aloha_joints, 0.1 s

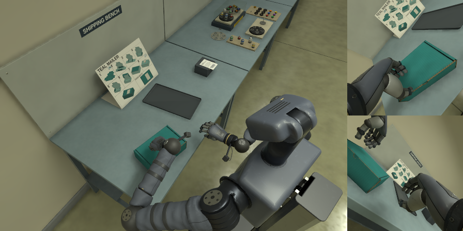R joints 44 52 -103 136 -48 -82 89, 422 -130 111, 71 1 -71, 68 25 68, 24, tips 15 27 124, 21 66 125, 4 66 125, -13 67 122, -27 69 109. L joints 51 41 -63 125 31 -90 65, 483 117 133, 1 0 -100, -100 9 -1, 43, tips 15 -17 124, 21 -77 126, 4 -74 126, -13 -76 122, -27 -79 110. Torso joints 760. Base. Camera -2 478 1152, 47 -43 -77, -68 -74 -1
[0.893, 0.713, -1.103, 2.187, 0.541, -1.569, 1.130, 0.45, 0.015, -0.017, 0.124, 0.021, -0.077, 0.126, 0.004, -0.074, 0.126, -0.013, -0.076, 0.122, -0.027, -0.079, 0.110, 0.774, 0.915, -1.799, 2.374, -0.842, -1.429, 1.557, 0.25, 0.015, 0.027, 0.124, 0.021, 0.066, 0.125, 0.004, 0.066, 0.125, -0.013, 0.067, 0.122, -0.027, 0.069, 0.109, 0.760, 0.000, 0.000, 0.000]

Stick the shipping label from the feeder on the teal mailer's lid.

[0.915, 0.778, -1.098, 2.147, 0.619, -1.405, 0.979, 0.36, 0.015, -0.021, 0.124, 0.021, -0.071, 0.126, 0.004, -0.068, 0.126, -0.013, -0.070, 0.122, -0.027, -0.076, 0.110, 0.773, 0.915, -1.799, 2.372, -0.843, -1.428, 1.559, 0.25, 0.015, 0.026, 0.124, 0.021, 0.067, 0.125, 0.004, 0.066, 0.125, -0.013, 0.066, 0.122, -0.027, 0.069, 0.109, 0.760, 0.000, 0.000, 0.000]
